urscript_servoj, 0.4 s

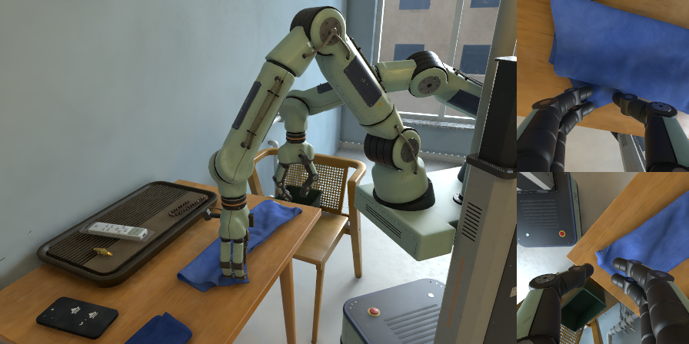R joints -90 78 -30 58 2 83 -45, 222 448 825, 1 0 -100, 9 100 0, 31, tips 0 -27 177, 15 26 178, -15 26 178. L joints 102 13 3 112 -6 41 37, -13 702 776, 0 -1 -100, 87 -49 1, 31, tips 0 27 176, 15 -26 178, -15 -26 178. Torso joints 400. Camera -782 873 1384, 87 -26 -41, -30 -95 -4
servoj([-1.5699, 1.3585, -0.5216, 1.0167, 0.0429, 1.4418, -0.7938]) # right
rq_move(204) # right
set_thumb([0.000, -0.027, 0.177]) # right
set_index([0.015, 0.026, 0.178]) # right
set_middle([-0.015, 0.026, 0.178]) # right
servoj([1.7876, 0.2301, 0.0540, 1.9591, -0.1030, 0.7149, 0.6490]) # left
rq_move(203) # left
set_thumb([0.000, 0.027, 0.176]) # left
set_index([0.015, -0.026, 0.178]) # left
set_middle([-0.015, -0.026, 0.178]) # left
set_torso([0.400])

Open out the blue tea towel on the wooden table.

servoj([-1.5697, 1.3597, -0.5217, 1.0146, 0.0422, 1.4432, -0.7936]) # right
set_thumb([0.000, -0.028, 0.177]) # right
set_middle([-0.015, 0.026, 0.179]) # right
servoj([1.7841, 0.2376, 0.0501, 1.9568, -0.0998, 0.7089, 0.6489]) # left
